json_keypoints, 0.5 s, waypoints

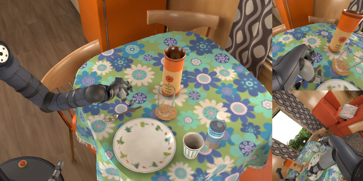R 523 -56 263, 22 97 -11, 97 -22 -7, 96, tips 15 -12 123, 21 106 124, 4 106 125, -13 107 122, -28 104 102. L 544 404 108, 64 20 -74, 33 -94 4, 31, tips 16 -15 109, 16 -78 109, 6 -44 74, -10 -40 66, -22 -39 60. Camera 809 -353 1045, -21 63 -75, 95 31 -1
{"right": {"points": [497.0, -172.2, 276.5, 466.6, -42.7, 267.6, 579.3, -68.8, 259.3], "thumb": [14.9, -12.0, 123.1], "index": [21.1, 105.6, 124.2], "middle": [3.9, 106.3, 125.3], "ring": [-12.6, 106.7, 121.6], "little": [-28.2, 104.3, 102.2]}, "left": {"points": [466.7, 380.1, 196.6, 552.4, 379.5, 108.8, 535.4, 427.6, 106.8], "thumb": [16.0, -14.9, 109.2], "index": [15.8, -78.3, 109.4], "middle": [6.4, -43.6, 74.3], "ring": [-9.7, -40.4, 66.2], "little": [-21.5, -39.3, 60.0]}}

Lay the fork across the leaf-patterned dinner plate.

{"right": {"points": [496.9, -172.2, 276.7, 466.5, -42.7, 267.8, 579.2, -68.8, 259.6]}, "left": {"points": [449.6, 331.2, 156.1, 513.6, 355.8, 55.5, 487.3, 387.3, 54.9], "thumb": [16.5, -22.0, 106.3], "index": [16.0, -73.5, 107.9], "middle": [6.4, -43.7, 74.8], "ring": [-10.7, -40.4, 66.2], "little": [-20.5, -39.3, 60.0]}}
